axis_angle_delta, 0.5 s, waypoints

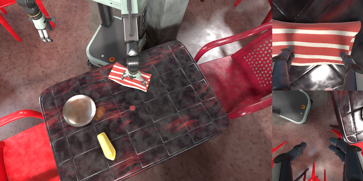R 515 -105 960, 0 0 -100, 89 45 0, 60, tips 0 -39 146, 12 38 147, -12 38 147. L 507 401 737, 0 0 -100, -3 100 0, 125, tips 0 71 146, 12 -72 147, -12 -72 147. Camera 939 591 1860, -31 -13 -94, -38 92 0

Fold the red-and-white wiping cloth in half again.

right position: 0.0 0.1 0.0; rotation: -0.76 0.62 0.17 0.1; gripper: 6.1; thumb: 0.0 0.0 0.0; index: 0.0 0.0 0.0; middle: 0.0 0.0 0.0
left position: 0.0 0.4 -0.6; rotation: -1.00 -0.06 0.08 0.2; gripper: 12.6; thumb: 0.0 0.9 -0.3; index: 0.0 -0.5 -0.1; middle: 0.0 -0.5 -0.1
